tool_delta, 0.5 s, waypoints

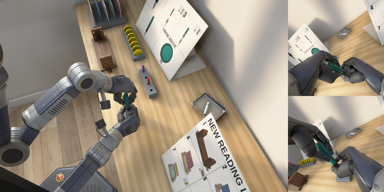R -114 818 472, -14 34 93, 99 0 14, 0, tips 17 37 124, 17 57 125, 6 45 62, -10 43 56, -22 42 51. L -112 763 467, -1 100 0, -89 -1 -45, 9, tips 16 -34 123, 24 -57 125, 6 -59 124, -10 -40 59, -21 -40 54. Base. Camera 1666, -5 84 54, 100 6 0

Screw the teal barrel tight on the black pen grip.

R499501495500500500500t503530486i506468481m500500500r500500499l500500499 L500499499500500621491t500490497i498505498m500505498r499498496l500499497 B500500500
